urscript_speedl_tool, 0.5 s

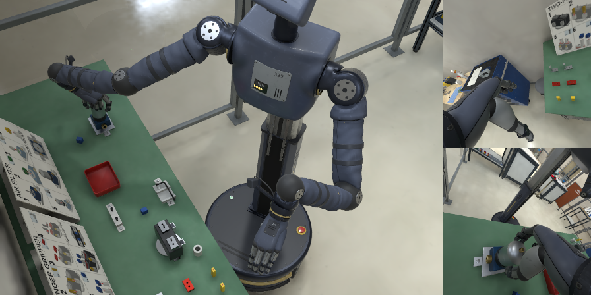R -452 1550 1349, 0 100 0, 100 0 -4, 60, tips 16 9 125, 24 84 126, 6 85 125, -10 40 66, -21 39 60. L 142 1354 652, 0 100 0, 48 0 88, 96, tips 15 12 123, 21 -106 124, 4 -106 125, -13 -107 122, -28 -104 102. Base. Camera 1658, 2 80 60, 100 -2 0

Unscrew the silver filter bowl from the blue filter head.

speedl(in_tool([0.002, 0.001, 0.000, 0.00, 0.00, -0.04]), a=5) # right
rq_move(171) # right
set_thumb([0.000, 0.012, 0.000]) # right
set_index([0.000, -0.014, 0.000]) # right
set_middle([0.000, -0.016, 0.000]) # right
set_ring([0.000, 0.000, 0.000]) # right
set_little([0.000, 0.000, 0.000]) # right
speedl(in_tool([0.000, 0.000, 0.000, 0.00, 0.00, 0.00]), a=5) # left
rq_move(0) # left
set_thumb([0.000, 0.000, 0.000]) # left
set_index([0.000, 0.000, 0.000]) # left
set_middle([0.000, 0.000, 0.000]) # left
set_ring([0.000, 0.000, 0.000]) # left
set_little([0.000, 0.000, 0.000]) # left
set_base([0.000, 0.000, 0.000])
